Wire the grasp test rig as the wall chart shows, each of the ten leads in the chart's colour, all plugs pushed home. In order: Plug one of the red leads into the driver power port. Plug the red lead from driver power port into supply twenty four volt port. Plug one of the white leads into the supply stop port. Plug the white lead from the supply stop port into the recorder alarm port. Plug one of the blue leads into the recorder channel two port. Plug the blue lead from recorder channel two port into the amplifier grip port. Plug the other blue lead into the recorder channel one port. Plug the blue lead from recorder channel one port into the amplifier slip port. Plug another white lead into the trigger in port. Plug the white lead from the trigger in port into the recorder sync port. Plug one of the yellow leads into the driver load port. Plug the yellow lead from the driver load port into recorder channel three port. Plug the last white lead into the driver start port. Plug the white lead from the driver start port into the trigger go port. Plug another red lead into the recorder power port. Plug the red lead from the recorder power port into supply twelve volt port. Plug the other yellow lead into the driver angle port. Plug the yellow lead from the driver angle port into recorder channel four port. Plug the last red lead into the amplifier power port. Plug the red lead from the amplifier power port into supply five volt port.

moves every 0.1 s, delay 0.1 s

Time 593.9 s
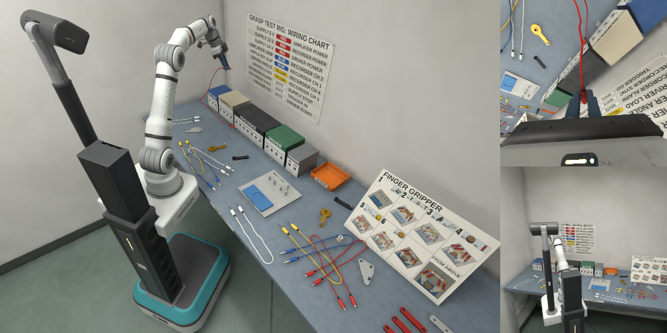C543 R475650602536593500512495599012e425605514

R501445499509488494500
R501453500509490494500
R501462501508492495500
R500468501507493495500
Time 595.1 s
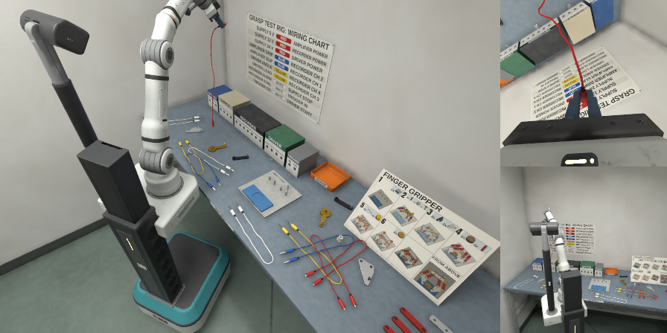C543 R470601603546578542466472590012e419595497

R490562492483486504500
R498562483483487505500
R508558475484489505500
R514554469486491504500
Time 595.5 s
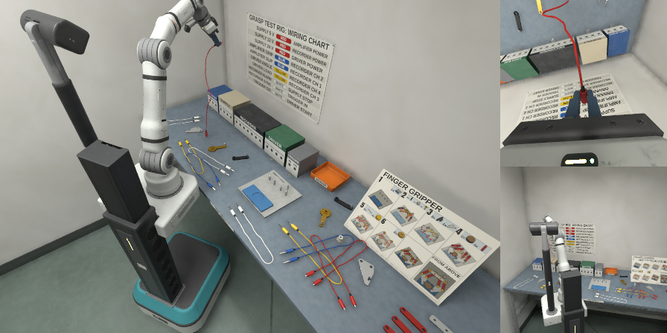C543 R465625600534589531448490585012e418593494

R518551466491495503500
R520548464495499502500
R521546463498500501500
R522547464
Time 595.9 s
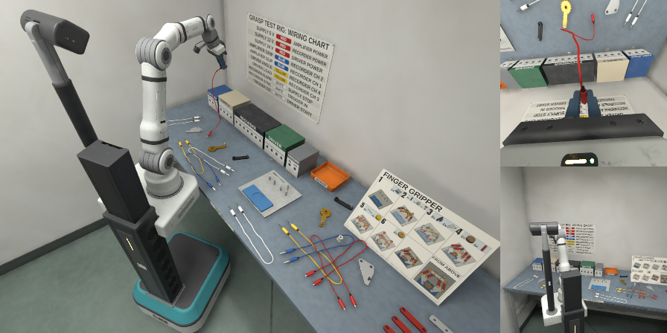C543 R471646587528594521441499581012e420591487

R521547464
R521546464
R521546464
R521546464
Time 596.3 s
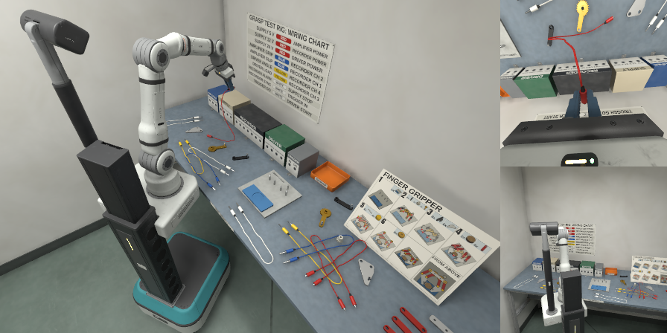C543 R482669569527594520441499581012e420589480

R521546465
R521546465
R522546464
R522546464
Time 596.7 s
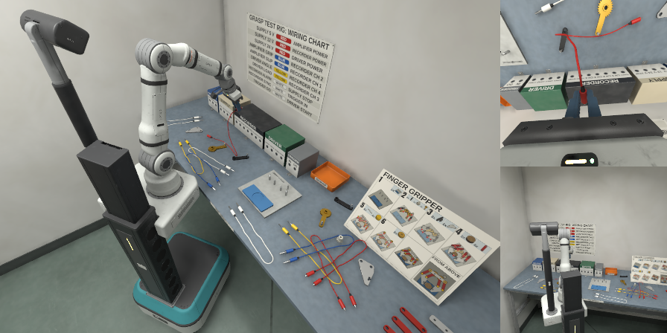C543 R490687556527594520441499581012e424590478

R522547467
R523549471
R525551478
R527552485
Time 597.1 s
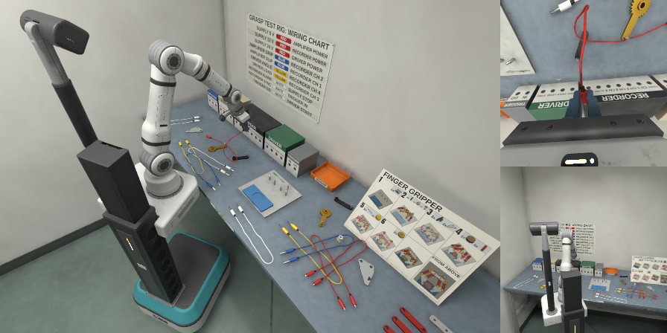C543 R501711539527594520441499581012e434593482

R528551495
R527547504500500499500
R522537509
R516526510500500500500
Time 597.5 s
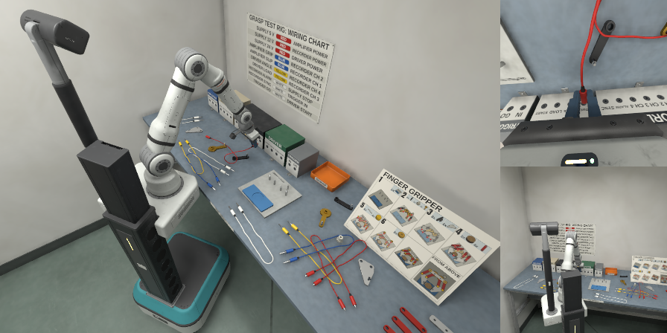C543 R513733536527594520441500581012e452603492

R508513507
hold
hold
hold
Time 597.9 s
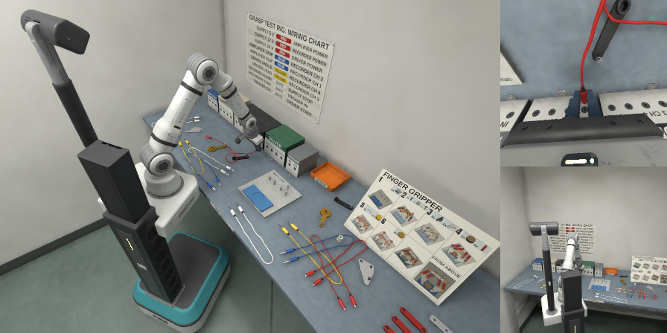C543 R517741539527594520441500581012e458609496

R500500500
hold
hold
R506501503
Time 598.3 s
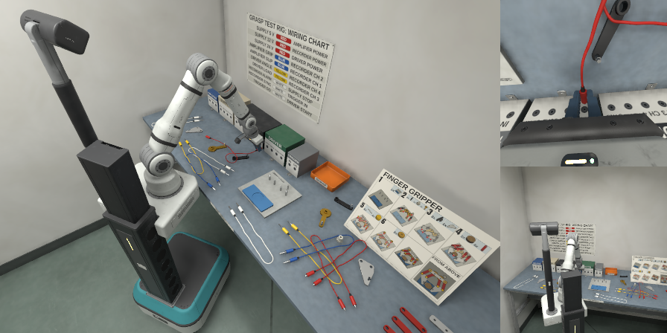C543 R517741539527594520441500581012e458608496

R511503506
R512504507499500501500
R510502506
R508501505
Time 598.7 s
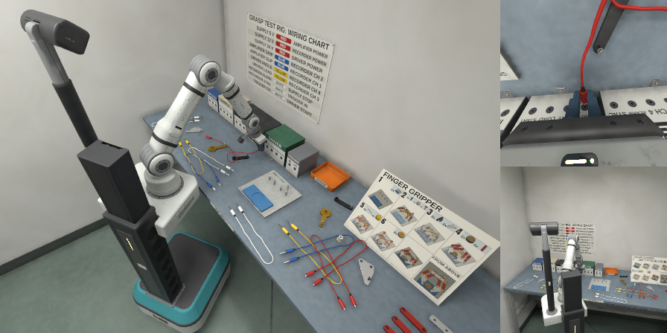C543 R521742541526595519441500581012e461611498

R506500504
R505500503
R505499504
R506499505
